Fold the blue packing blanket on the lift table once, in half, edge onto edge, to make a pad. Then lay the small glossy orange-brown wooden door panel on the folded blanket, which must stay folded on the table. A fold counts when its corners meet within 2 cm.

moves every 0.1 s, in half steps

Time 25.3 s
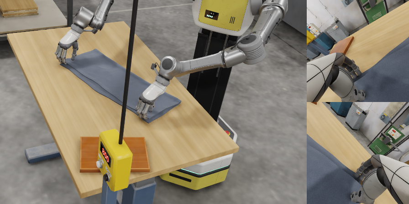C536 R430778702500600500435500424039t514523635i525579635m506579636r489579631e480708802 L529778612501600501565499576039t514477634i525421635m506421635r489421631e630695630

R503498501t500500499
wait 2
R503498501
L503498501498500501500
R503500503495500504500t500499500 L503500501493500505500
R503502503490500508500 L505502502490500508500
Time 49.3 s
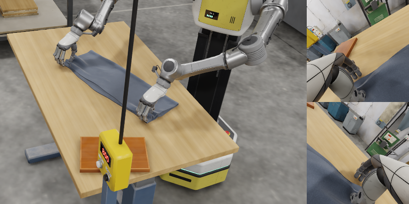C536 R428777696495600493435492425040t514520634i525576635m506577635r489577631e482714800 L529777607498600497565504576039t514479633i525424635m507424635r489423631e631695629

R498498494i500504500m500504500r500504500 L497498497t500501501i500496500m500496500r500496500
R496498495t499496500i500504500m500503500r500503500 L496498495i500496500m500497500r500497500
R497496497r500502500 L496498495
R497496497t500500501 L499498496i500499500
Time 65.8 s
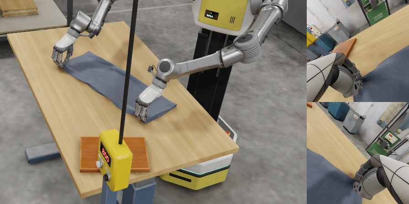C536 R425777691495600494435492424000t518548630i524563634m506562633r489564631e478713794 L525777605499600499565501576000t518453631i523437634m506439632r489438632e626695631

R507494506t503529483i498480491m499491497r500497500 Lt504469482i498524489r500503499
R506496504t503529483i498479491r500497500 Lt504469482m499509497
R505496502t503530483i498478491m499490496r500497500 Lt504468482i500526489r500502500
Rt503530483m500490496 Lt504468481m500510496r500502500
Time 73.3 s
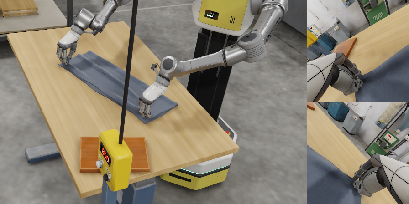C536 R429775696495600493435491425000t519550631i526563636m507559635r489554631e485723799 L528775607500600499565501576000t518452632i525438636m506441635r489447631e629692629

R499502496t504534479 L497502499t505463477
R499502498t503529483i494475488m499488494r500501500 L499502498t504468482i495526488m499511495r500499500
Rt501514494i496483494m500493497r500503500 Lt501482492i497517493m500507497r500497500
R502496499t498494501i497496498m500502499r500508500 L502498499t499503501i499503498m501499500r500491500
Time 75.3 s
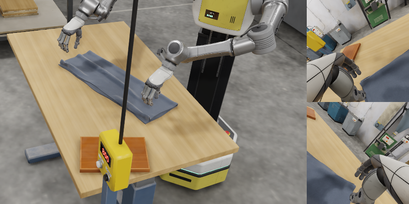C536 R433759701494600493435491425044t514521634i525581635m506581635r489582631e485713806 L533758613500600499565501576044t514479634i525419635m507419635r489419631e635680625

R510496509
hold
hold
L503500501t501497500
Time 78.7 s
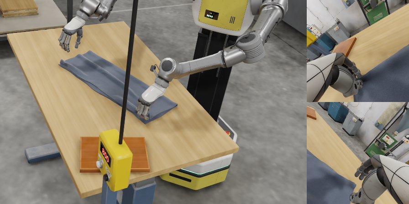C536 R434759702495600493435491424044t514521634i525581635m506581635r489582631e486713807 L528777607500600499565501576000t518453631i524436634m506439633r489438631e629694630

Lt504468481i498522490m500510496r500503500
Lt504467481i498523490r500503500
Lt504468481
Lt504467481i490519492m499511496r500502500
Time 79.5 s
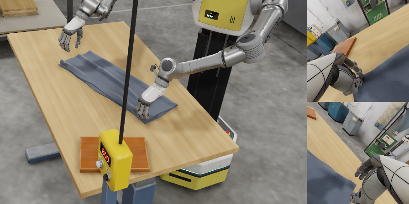C536 R434759702495600493435491425044t514521634i525581635m506581635r489582631e486713807 L527777607500600499565501576000t519450631i531438635m505439634r489443631e629694630

Lt504468480i492525488
Lt504468480i489522490m501513494
Lt504468480
L503492501t504468480i492524488
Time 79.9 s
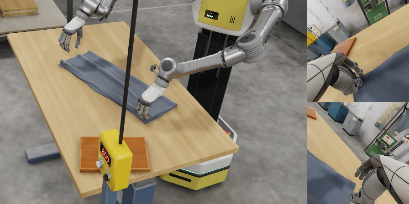C536 R434759702495600493435491424044t514521634i525581635m506581635r489582631e485713807 L528777607500600499565501576000t519449630i531439635m506439634r489444631e629694630

L502484499t504468480i490522489m500514494r500501500
L503484497t504468480i491523489
L502490495t504468480
L500502496t504468481i493525488
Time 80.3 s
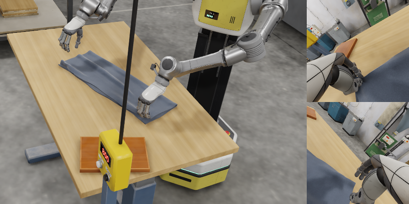C536 R434759702495600493435491424044t514521634i525581635m506581635r489582631e485713807 L527774606500600499565501576000t519448630i526436636m507439634r489445631e629692629

L501512497t504468481i495527487
L502512499t503474485i496524489m499512495r500498500
L502504499t500493496i497513495m500504498r500494500
L502498499t497511502i501502498m500497500r500490500
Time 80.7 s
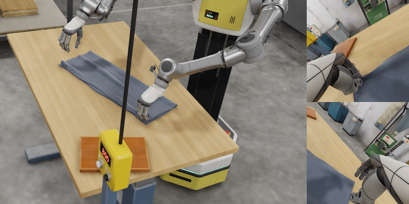C536 R434759702495600493435491424044t514521634i525581635m506581635r489582631e485713807 L527777606500600499565501576000t519450631i523434637m506439634r489441631e628694630

Lt497515504i503500499m501495501
Lt497517504i501500499m501494501r500495500
Lt498509502i501500500m501498501r500499500
L502498499t499504500i500497500m500497500r500497500
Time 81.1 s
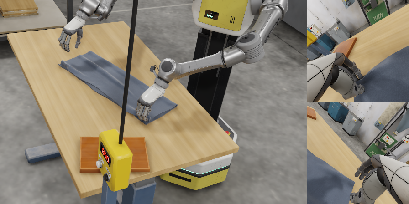C536 R434759702495600493435491424044t514521634i525581635m506581635r489582631e485713807 L527777606500600499565501576016t516466635i525435635m507434636r489434631e628694630

L499498498t500499500i500499500m499500500r500499500
L499498498t500502500i499496500m500497500r500497500
L497498499t500500499i500499500m500499500r500499500
L499496496t500503500i500497500m500497500r500496500
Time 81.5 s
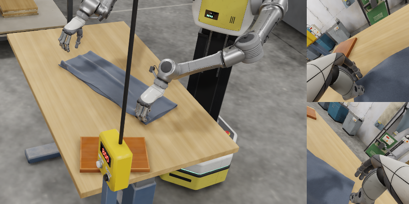C536 R434759702495600493435491425044t514521634i525581635m506581635r489582631e486713807 L526777605500600499565501576019t516467634i525432635m506431635r489431631e628694631

L498496494t500501500i500499500m500499500r500499500
L499492496t499504500i500497500m500497500r500497500
L497488499t500501500i500499500m500499500r499500500e491488504
L499478498t499503500i500497500m500497500r500497500
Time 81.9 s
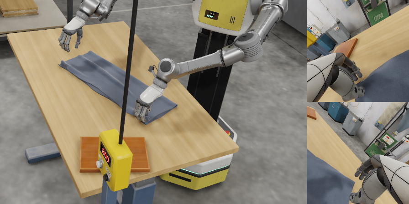C536 R434759702495600493435491425044t514521634i525581635m506581635r489582631e486713807 L526776604500600499565501576025t515470634i525429635m506429635r489429631e627693631

L500468500t499506500i500494500m500494500r500494500
L507454506t499509500i500491500m500491500r500490500
L514442514t499508500i500492500m500492500r500492500
L524442523
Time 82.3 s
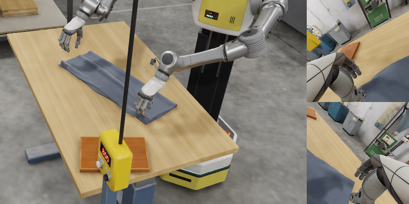C536 R434759702495600493435491424044t514521634i525581635m506581635r489582631e486713807 L527766605499600499565501576043t514479634i525420635m506419636r488419631e629687629

L532450533e526456484
L533464537e525466486
L529478532
L520492520
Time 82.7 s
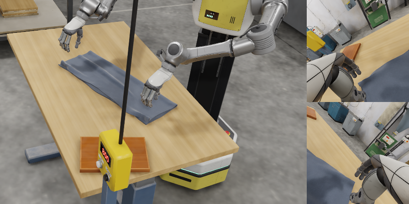C536 R434759702495600493435491424044t514521634i525581635m506581635r489582631e486713807 L533759612499600499565502576045t514480634i525419635m506419636r489418631e635680625

L510496509
hold
hold
R506496481 L510496492500498500500
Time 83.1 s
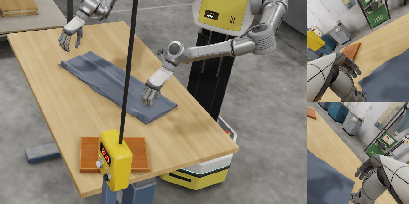C536 R434759701495600493435492425044t514521634i525581635m506581635r489582631e485713807 L533759612500600499565501576045t514480634i525419635m506419636r489418631e636680625

R512494457498496501500 L520492480500494500500
R518490429499494503500 L533486462501490502500
R521488409499492503500 L540484453503488501500
R525488395496492501500 L545482445503486501500e530486489
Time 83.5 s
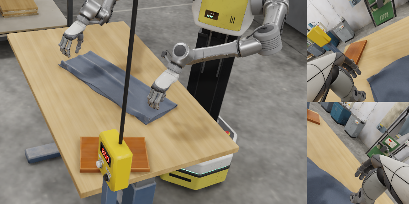C536 R437757685494600492438490422044t514521634i525581635m506581635r489582631e480715797 L540757604499600500559501580045t514480634i525419635m506419636r489418631e641679623

R525488390496490501500 L547480444501486502500e530484489
R525488390496490501500 L547478444501486502500e533488490
R525486390496490501500 L549478443501484502500e533488492
R527486390496492501500 L549482443501484502500e530488493
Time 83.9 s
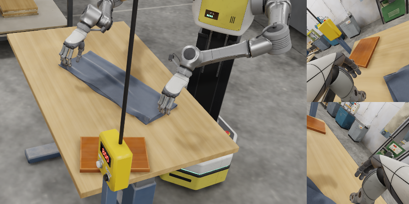C536 R442756662494599490444489418044t514521634i525581635m506581635r489582631e475718778 L549753592497600500550501587045t514480634i525419635m506419636r489418631e649675621

R526488388494492502500 L549480443501486502500
R526486388494490502500 L547480444501486502500
R526488388496490501500 L549480443501484502500
R526488388496490501500 L547480444501484502500
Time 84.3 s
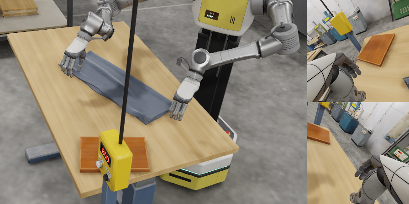C536 R447754638494599488449487415044t514521634i525581635m506581635r489582631e473722755 L559749579496600501540501591045t514480634i525419635m506419636r489418631e656673619

R526488388494492502500 L547478444501486502500
R525488390495492504500 L547480444501486502500e516488498
R527488390495490504500 L549480443500484500500
R527488390496490501500 L549478443500484500500
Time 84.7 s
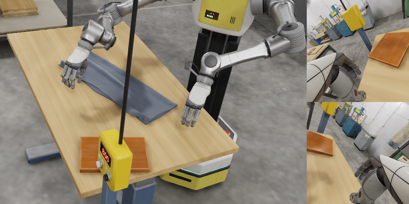C536 R452752614493599486456484412044t514521634i525581635m506581635r489582631e476724733 L569745567495600501530500595045t514480634i525419635m506419636r489418631e662671619

R527488390496492501500 L547478444501486502500
R526488388494492502500 L547480444501486502500
R526488388494490502500 L549480443501484502500
R527488390494490502500 L550480445501484502500e506496500
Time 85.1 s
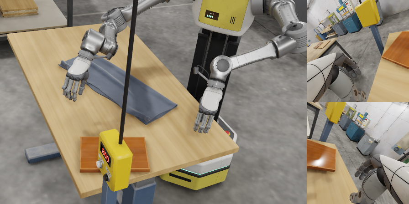C536 R457749590494598483461482409044t514521634i525581635m506581635r489582631e483721711 L578741555493600502520500598045t514480634i525419635m506419636r489418631e666670619

R525488390495492504500 L548480446501484502500e500494500
R525490397497492503500 L544480447501486502500e498498501
R524490405496492501500 L540482453501488502500e494498500
R520492428496494501500 L532486465500490500500e494502502
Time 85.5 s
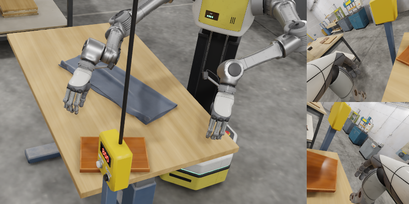C536 R461748569494598482467481408044t514521634i525581635m506581635r489582631e494712689 L587738544492600502510499599045t514480634i525419635m506419636r489418631e667668619

R515494454 L523488476498494501500
R508496480497498503500 L512492491
L504494500
R501500504498500501500
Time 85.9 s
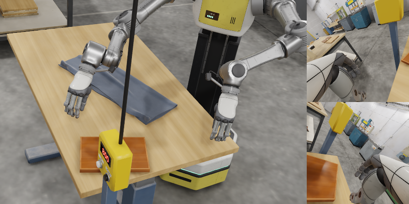C536 R462747564493598481469479407044t514521634i525581635m506581635r489582631e499709682 L589737542491600502508499600045t514480634i525419635m506419636r489418631e668668619

hold
hold
hold
hold
hold
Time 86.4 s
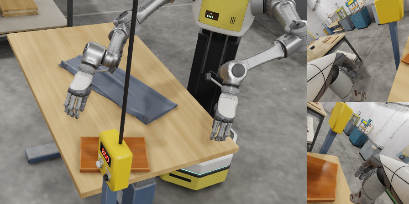C536 R462748564493598480468479407044t514521634i525581635m506581635r489582631e499709682 L589737542492600501508499600045t514480634i525419635m506419636r489418631e668668619

R502498506 L501498504500498500500
hold
L501498504500500500500
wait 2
Rt500503500i500504500m500501500
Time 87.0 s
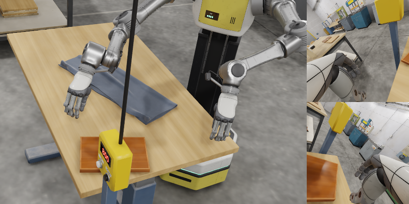C536 R462748564493598480468479407044t514521634i525581635m506581635r489582631e499709682 L588737542492600501508499600045t514480634i525419635m506419636r489418631e668668619

Rt503517500i502521499m500514503r500505501
Rt508546493i503544492m500541501r499522501
Rt513567478i503559476m499563489r496544495
Rt513562469i502547473m499557479r494556482
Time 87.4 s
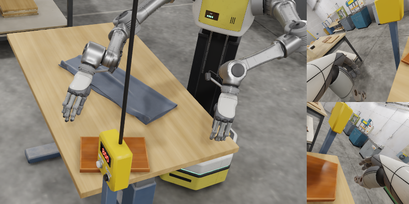C536 R462748564493598480468479407044t524577623i528638620m506638632r486618630e499709682 L588737542492600501508499600045t514480634i525419635m506419636r489418631e668668619

Rt509539473m499538476r494542480
Rt504516485i501509491
Ri500501499m499505495
Rt499498501i501493507m499473518r500491507
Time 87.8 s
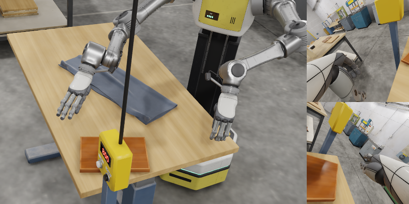C536 R462748564493598480468479407037t530603602i529652607m505661615r482649613e499709682 L588737542492600501508499600045t514480634i525419635m506419636r489418631e668668619

Rt498492502i502482516m500414518r503446519
Rt498487501i503477518m501388474r507401492
Rt498487499i501476515m501421435r507411447
Rt498490499r510455438
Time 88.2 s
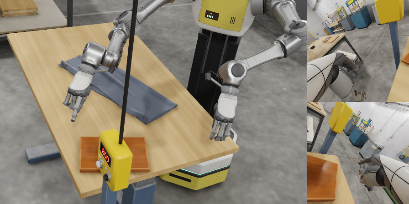C536 R462748564493598480468479407000t528590602i531624629m506543581r491542587e499709682 L588737542492600502508499600045t514480634i525419635m506419636r489418631e668668619

Ri500491504r501493462
Rt500498498r499500490
Rm500500498r499501495
R504502505t500499500 L503502501
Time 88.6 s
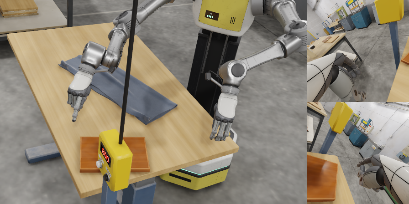C536 R462748564493598480468479407000t528587600i531619631m505544571r489541565e499709682 L588737542492600501508499600045t514480634i525419635m506419636r489418631e668668619

R504514505t500499502e507510491 L503514501e489524500
R503530503r500500499e509526490 L501532502e489540500
R503544501t500499501e510538488 L501548504e489552500
R503552501e511544489 L501554502e489558500
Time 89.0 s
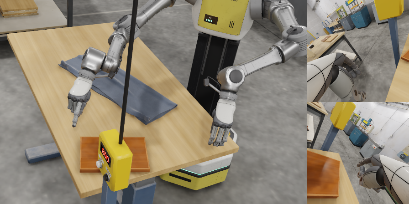C536 R462756564493598480468479407000t527586602i531619631m505544570r489541563e499715682 L588745542492600502508499600045t514480634i525419635m506419636r489418631e667674619

R503550503e509544490 L503550501e491558499
R504544505e509542490 L503546503e491554499
R504536505e509538490 L503538503e492548501
R504528505e507534491 L503528503e492542501
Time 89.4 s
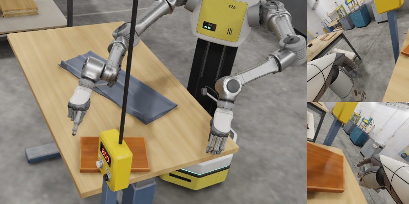C536 R462765564493598480468479407000t527585602i531619631m505544570r489541563e499725683 L588755542492600502508499600045t514480634i525419635m506419636r489418631e667684619

R503512503e505518490 L503512503
hold
hold
hold
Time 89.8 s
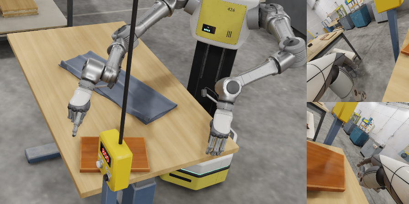C536 R462766564493598480468479407000t527585602i531619631m505544570r489541563e499727683 L589756542492600501508499600045t514480634i525419635m506419636r489418631e668686619

L501500502
R503502503
R503516503
R501534504
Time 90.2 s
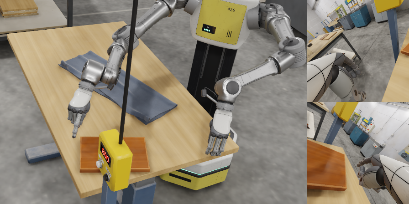C536 R462769564493598480468479407000t527585602i531619631m505544570r489541563e499728683 L588756542492600502508499600045t514480634i525419635m506419636r489418631e667687619

R503554503
R503564503
R508560504
R513546506
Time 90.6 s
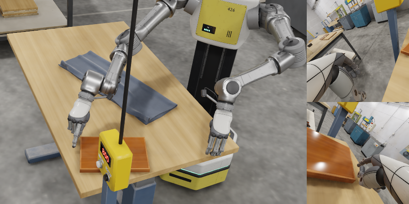C536 R462780564494598480468479407000t527585602i531619631m505544570r489541563e503731681 L588756542492600501508499600045t514480634i525419635m506419636r489418631e667687619

R526526512
R537508520500498500500
R550500530500494500500
R559500538500494500500
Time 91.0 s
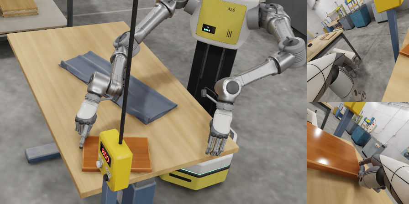C536 R469783567494598480470479407000t527586601i530620631m505544570r489541563e501739687 L588756542492600502508499600045t514480634i525419635m506419636r489418631e667687619

R564498540500494500500i501498501
R564498540500492500500
R563498538502492499500t500499501
R565498538502492499500i502498500
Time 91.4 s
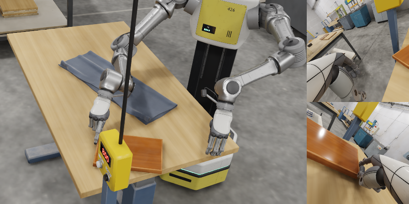C536 R483783576494598480474479406000t527585602i530620631m505544570r489541563e498748698 L588756542492600502508499600045t514480634i525419635m506419636r489418631e667687619

R566498535502492499500
R565498531502492499500i502498500m501500499e496516525
R560492529501492497500
R550480524500492500500i501498501
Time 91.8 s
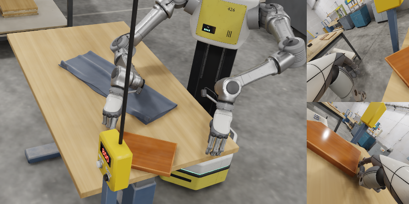C536 R496783583495598480479479405000t527585602i531617631m506544570r489541563e497752704 L588756542492600502508499600045t514480634i525419635m506419636r489418631e667687619

R528458513m500500499
R508438504
R496428500i501502500
R492432501i500502499
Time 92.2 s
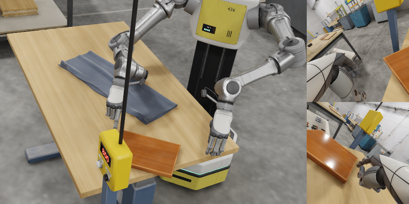C536 R497773583495598479480479404000t527585602i532617632m506544570r489541563e494749704 L588756542492600502508499600045t514480634i525419635m506419636r489418631e667687619

R494442500i499502499
R496458501501502497500
R498476501
R501490502500500500500
